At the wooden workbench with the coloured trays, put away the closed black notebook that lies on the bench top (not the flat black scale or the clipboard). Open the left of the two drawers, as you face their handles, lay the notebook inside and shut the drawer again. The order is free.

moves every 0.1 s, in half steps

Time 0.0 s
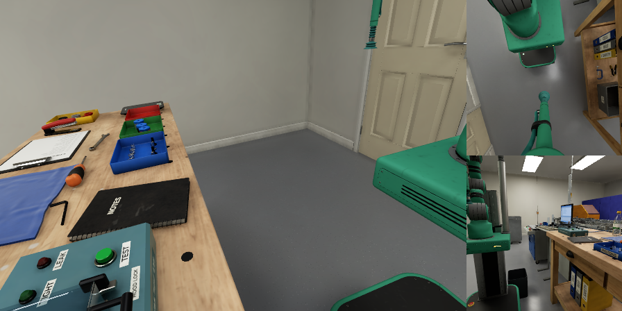C526 R594517429500600500405500469040e637428344

hold
R492506496497502502500
R480516492491506504500
R464530486486512508500
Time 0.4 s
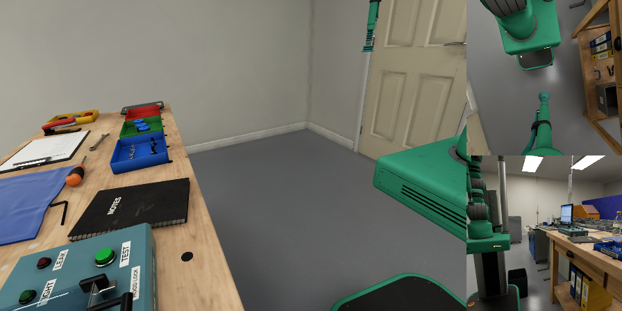C526 R590520427498600495404497472040e636428346

R449544480479518512500
R440550474475520513500
R434552473473520514500
R434554473473522517500
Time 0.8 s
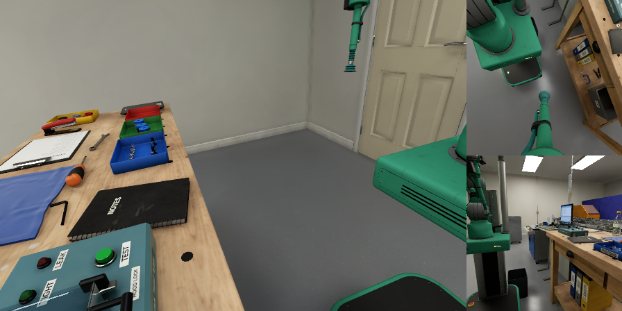C526 R576531421487597477402484489040e630428356

R434554473473522517500
R434554473474522516500
R434554473474522516500
R436554471473522517500
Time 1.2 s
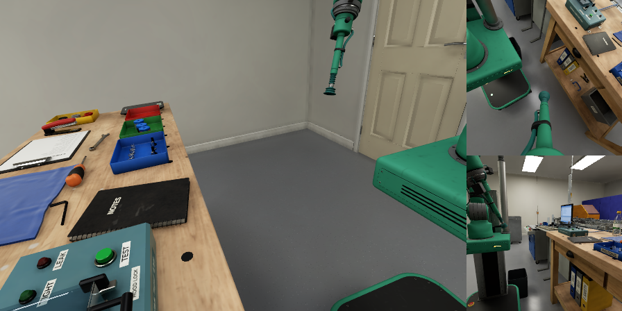C526 R562544415472588461404474510040e624431368

R434556473473522517500
R434554473474524516500
R436554471474524516500
R436554471474522518500
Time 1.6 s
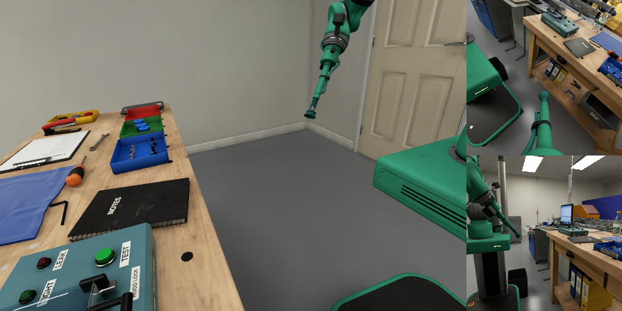C526 R547556409456574450411469532040e617436381

R433554471474522518500
R433554471474524516500
R434554473474524516500
R434554473475524517500
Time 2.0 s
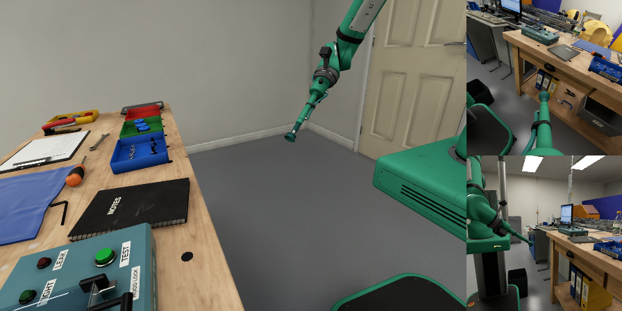C526 R532569402440558445421469553040e608445394

R433554471474524516500
R435552470474524516500
R436554471475524517500
R434554473475524517500
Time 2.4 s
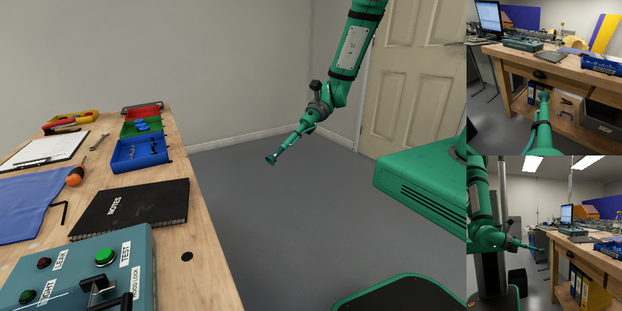C526 R517581396425539446435474571040e597460405

R433554471474524516500
R433552471474524516500
R433550471473524517500
R432548472473524517500
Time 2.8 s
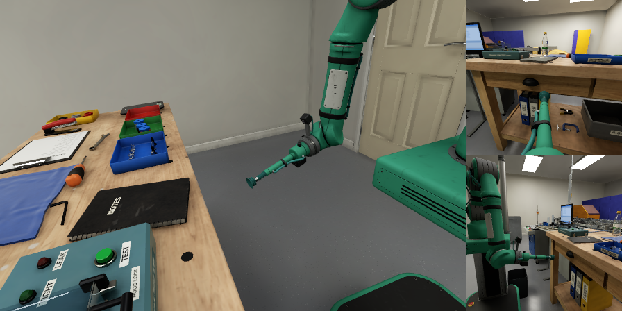C526 R502594389414520453450485585040e583482410

R431548470474524516500
R431546470476524514500
R432540472476524514500
R440532476481518511500
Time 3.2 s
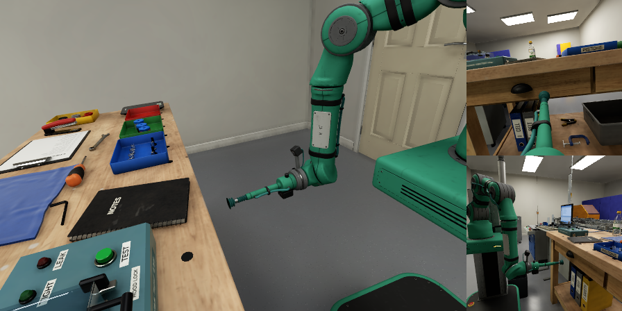C526 R486604383406503465465498594040e568504405

R450522481490510507500
R464510486497506502500
R479506490
R489500495
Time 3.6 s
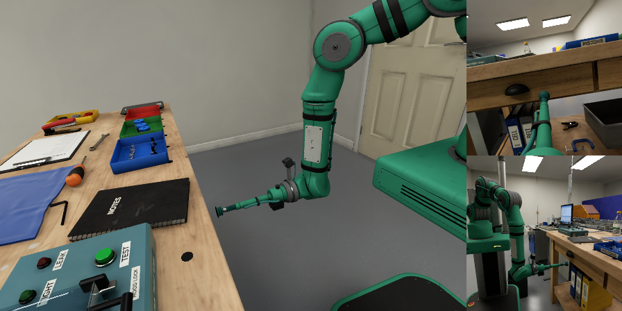C526 R479607380405500468468500595040e562511399

R496498498
hold
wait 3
R503496500
R503494500
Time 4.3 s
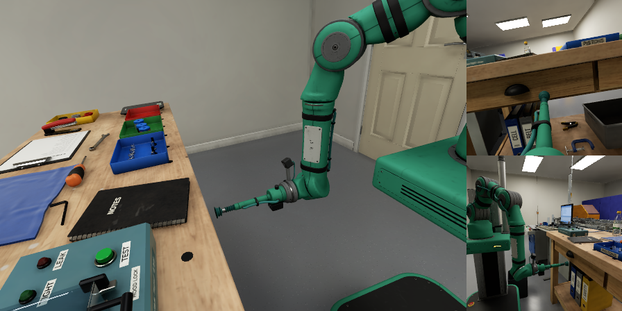C526 R479607380405501468468500595040e561511399

R503496500
hold
hold
R499496498501500502460
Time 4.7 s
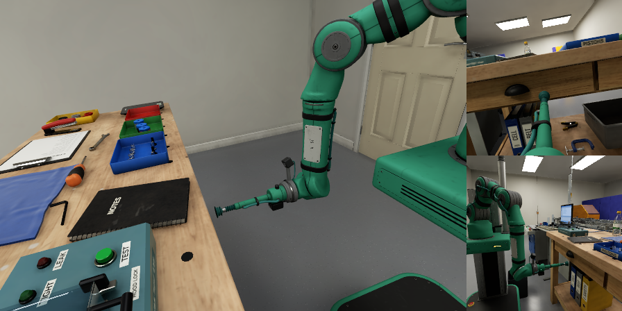C526 R479607380405501468468500595040e561511399

R481496494
R459498487
R438498478
R427498476
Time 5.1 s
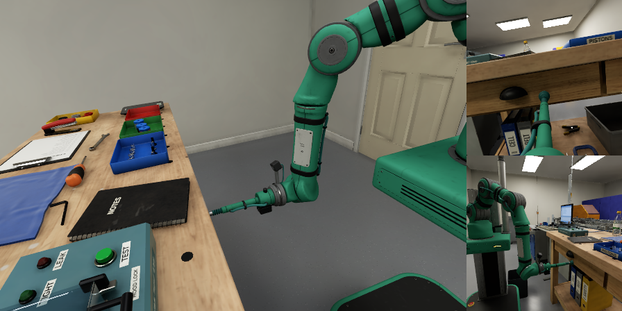C526 R468607377405500468468500595040e557512394

R435498477499500498500
R451496483
R462496488
R470496489
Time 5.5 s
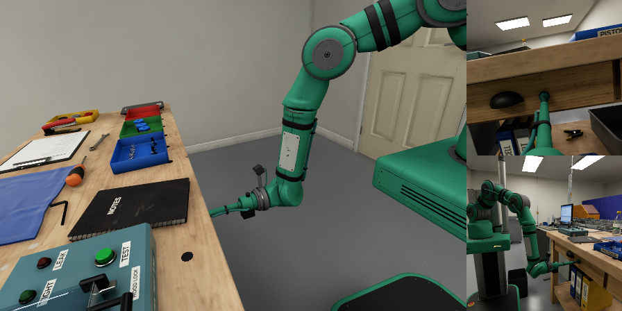C526 R457607373405500468468500595000e552513389

R485498493
hold
hold
R493498497
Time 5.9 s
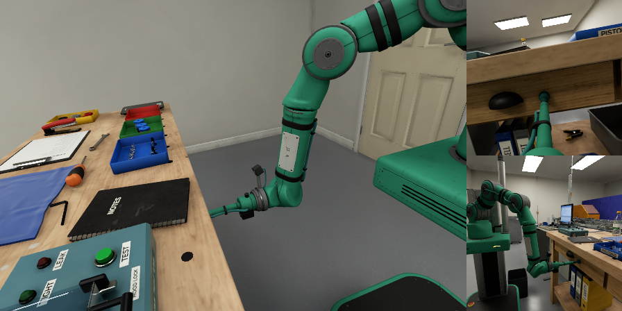C526 R457607373405500468468500595000e551513388

R502498499
R512498504
R531498510
R552498515
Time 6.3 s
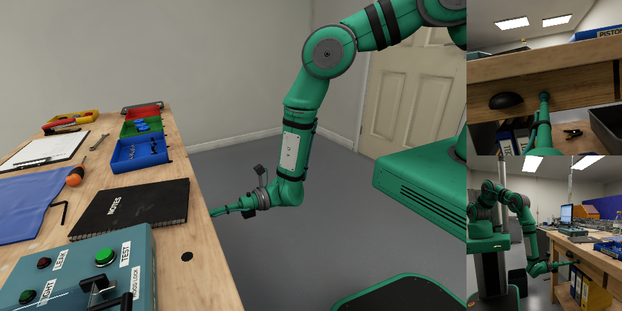C526 R459607374405500468468500595000e552513389

R574498522
R586500528
R588500529
R586500528
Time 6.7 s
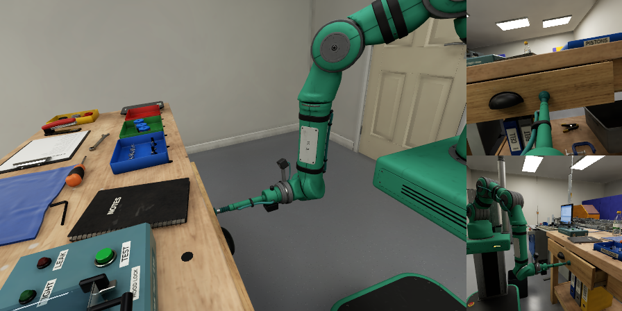C526 R478607380405500468468500595000e559511397

R588500529
R589500530
R592500531
R591500532
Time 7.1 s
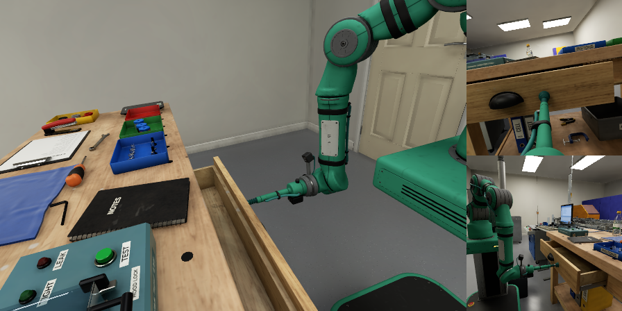C526 R497607386405500468468500595000e570510407

R589500530
R587500530
R581500529
R573500527
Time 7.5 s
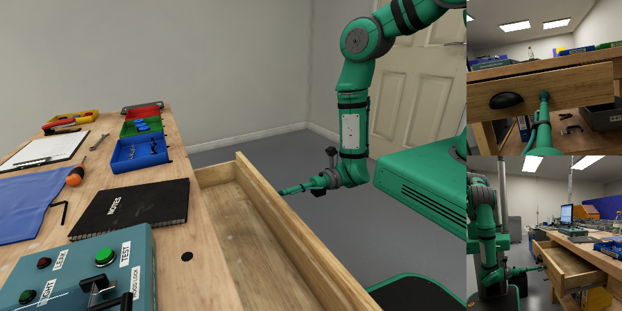C526 R516607392405500468468500595000e585510418

R559500522
R547500518
R535500515
R522500511500500500530
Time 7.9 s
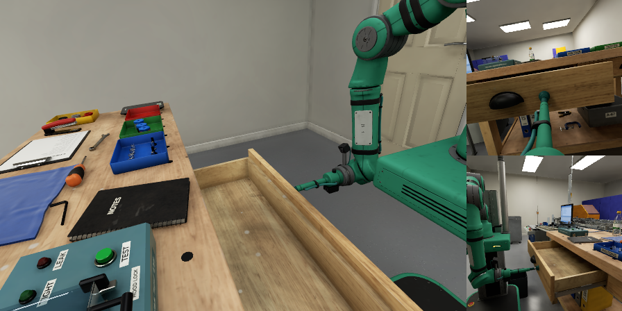C526 R526607396405500468468500595000e595510424

R510500508
hold
hold
hold
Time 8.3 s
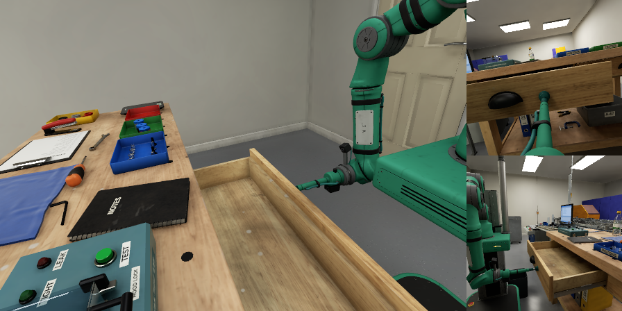C526 R526607396405500468468500595040e597510424

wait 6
R500498497
hold
hold
hold
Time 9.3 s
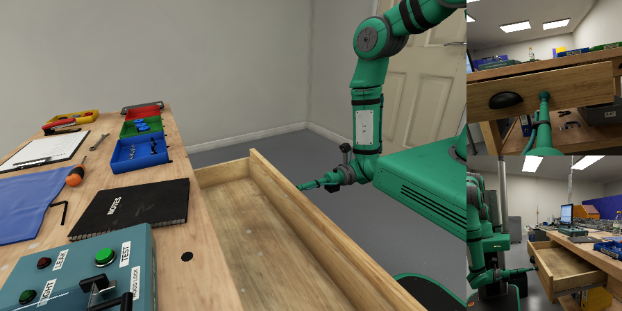C526 R526607396405500468468500595040e597510424

R522494507
R541486513502498499500
R541464513509490496500
R531440510520482493500
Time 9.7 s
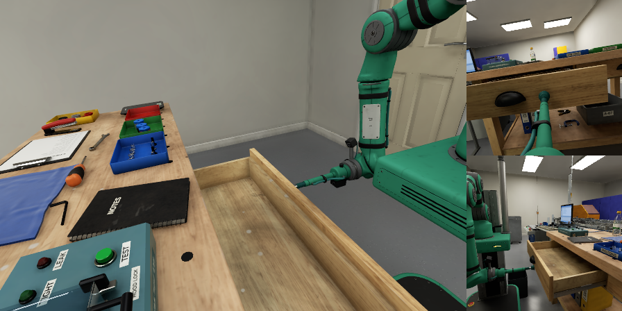C526 R533603398406503466466497594040e604505426

R518428505526478492500
R503426498526476492500
R490426492526474492500
R482428488528474491500
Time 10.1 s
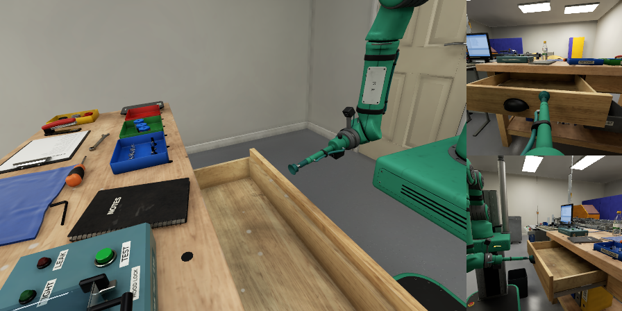C526 R534587398414517453450482585040e606479418

R471434483528474491500
R461440479528474491500
R453448474526476492500
R448458471526476492500
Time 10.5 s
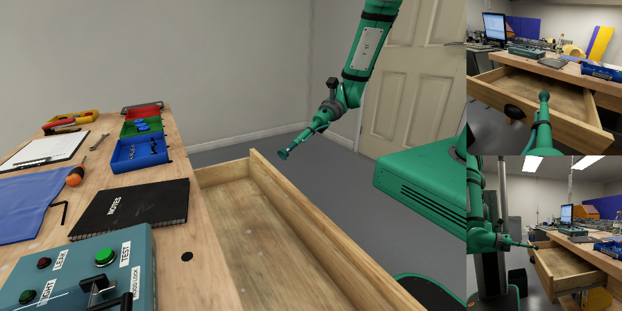C526 R525574394425535443434470568040e603460403

R442468470528476491500
R438474468528476491500
R439480465528476491500
R437482466528476491500
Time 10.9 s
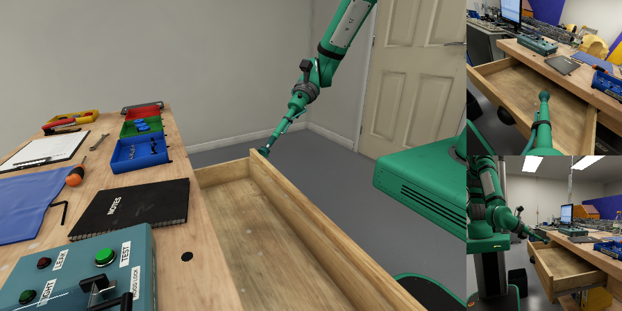C526 R512569386440553440420463547040e598451390

R438482468526476492500
R438484468526476492500
R437482466529478492500
R439482465529478492500
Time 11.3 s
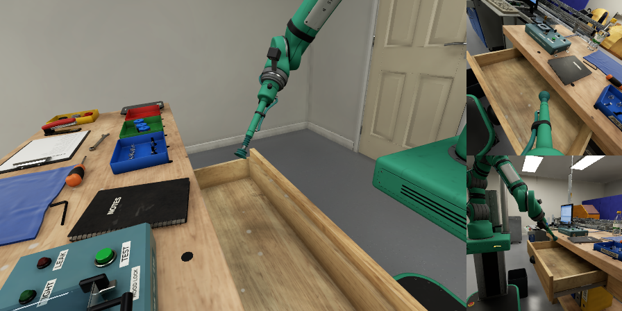C526 R497565379455569443411461523040e591447382

R439482465528478491500
R438484468528478491500
R438482468528476491500
R439482465528476491500
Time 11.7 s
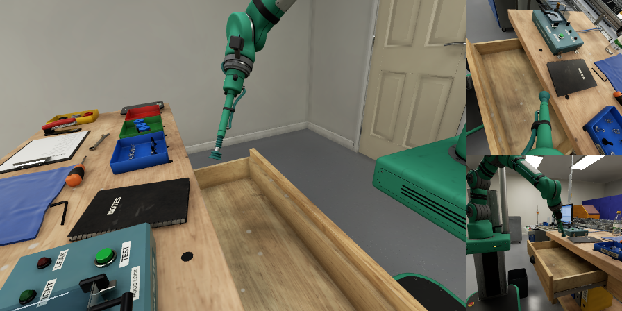C526 R483562371471583453406466498040e582447376

R439482465529478492500
R439482465529478492500
R438482468528476491500
R438484468526476492500
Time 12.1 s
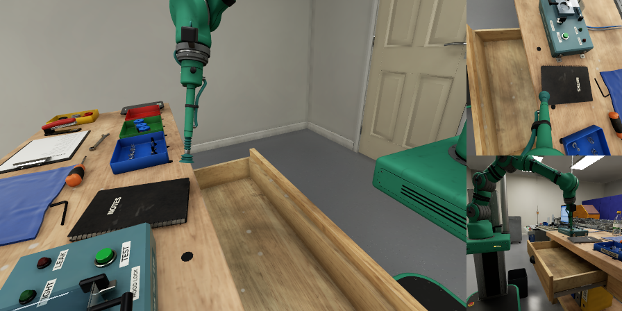C526 R469558363485594469406476474040e569452369

R441484468526478492500
R445482467526480492500
R449484470523482494500
R454488473521482495500
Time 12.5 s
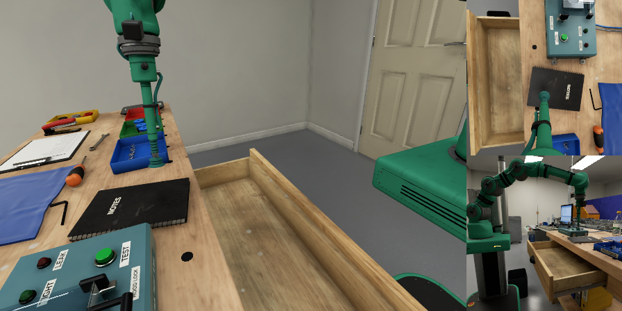C526 R456555355495599486411489456040e555462361

R461488479519484496500
R466490482517488496500
R472490485512490496500
R483494490508492497500
